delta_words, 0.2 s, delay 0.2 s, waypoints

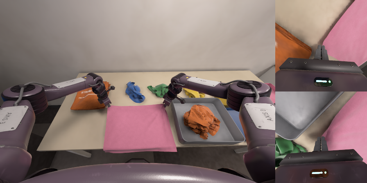R 227 686 424, -8 100 0, -60 -5 -80, 2. L -233 683 421, 8 100 0, 59 -5 -81, 2. Base. Head 0 50. Camera 758, 0 77 64, 100 0 0

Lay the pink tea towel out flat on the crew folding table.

R down 30 away 35 cw 6 tipright 3 close 2 L down 30 away 30 ccw 6 tipleft 3 close 2 B500499500
